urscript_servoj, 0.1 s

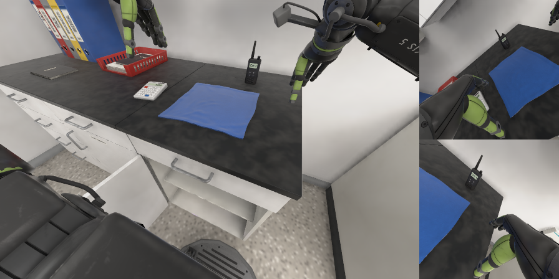R joints 110 15 -79 77 -107 93 -120, 563 -24 1004, 0 0 -100, 100 0 0, 96, tips 15 -12 123, 21 106 124, 4 106 125, -13 107 122, -28 104 102. L joints -2 125 36 95 116 -80 24, 410 356 1108, 0 0 -100, -100 0 0, 96, tips 15 12 123, 21 -106 124, 4 -106 125, -13 -107 122, -28 -104 102. Torso joints 223. Camera 95 36 1195, 64 30 -71, 42 -91 0
servoj([1.9257, 0.2641, -1.3719, 1.3382, -1.8716, 1.6198, -2.1019]) # right
rq_move(0) # right
set_thumb([0.015, -0.012, 0.123]) # right
set_index([0.021, 0.106, 0.124]) # right
set_middle([0.004, 0.106, 0.125]) # right
set_ring([-0.013, 0.107, 0.122]) # right
set_little([-0.028, 0.104, 0.102]) # right
servoj([-0.0300, 2.1852, 0.6235, 1.6533, 2.0298, -1.3978, 0.4223]) # left
rq_move(0) # left
set_thumb([0.015, 0.012, 0.123]) # left
set_index([0.021, -0.106, 0.124]) # left
set_middle([0.004, -0.106, 0.125]) # left
set_ring([-0.013, -0.107, 0.122]) # left
set_little([-0.028, -0.104, 0.102]) # left
set_torso([0.223])

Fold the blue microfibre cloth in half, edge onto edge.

servoj([1.9260, 0.2612, -1.3727, 1.3347, -1.8712, 1.6201, -2.1029]) # right
set_thumb([0.015, -0.011, 0.123]) # right
set_index([0.021, 0.105, 0.124]) # right
set_middle([0.004, 0.105, 0.125]) # right
set_ring([-0.013, 0.106, 0.122]) # right
set_little([-0.028, 0.103, 0.102]) # right
servoj([-0.0329, 2.1861, 0.6238, 1.6517, 2.0307, -1.3964, 0.4221]) # left
set_thumb([0.015, 0.011, 0.123]) # left
set_index([0.021, -0.105, 0.124]) # left
set_middle([0.004, -0.105, 0.125]) # left
set_ring([-0.013, -0.106, 0.122]) # left
set_little([-0.028, -0.103, 0.102]) # left
